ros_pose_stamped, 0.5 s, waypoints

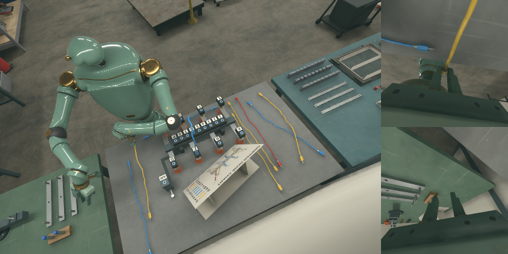R 687 -169 140, 50 -26 -82, 46 89 -1, 30. L 282 16 61, -33 -9 -94, 26 -97 0, 15. Base. Camera 853 494 1087, -49 -8 -87, 6 99 -13
right_pose: {position: {x: 0.6871, y: -0.1691, z: 0.1396}, orientation: {x: 0.223, y: 0.928, z: -0.073, w: 0.289}}
right_gripper: {position: 0.0296}
left_pose: {position: {x: 0.2817, y: 0.0157, z: 0.0609}, orientation: {x: 0.977, y: 0.126, z: -0.170, w: 0.023}}
left_gripper: {position: 0.0147}
base: {forward: 0.0000, left: 0.0000, turn_left: 0.000}

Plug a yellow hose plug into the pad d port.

right_pose: {position: {x: 0.6871, y: -0.1691, z: 0.1395}, orientation: {x: 0.223, y: 0.928, z: -0.073, w: 0.289}}
left_pose: {position: {x: 0.2822, y: 0.0012, z: 0.0616}, orientation: {x: 0.980, y: 0.103, z: -0.168, w: 0.016}}
left_gripper: {position: 0.0000}
base: {forward: 0.0000, left: -0.0008, turn_left: 0.048}
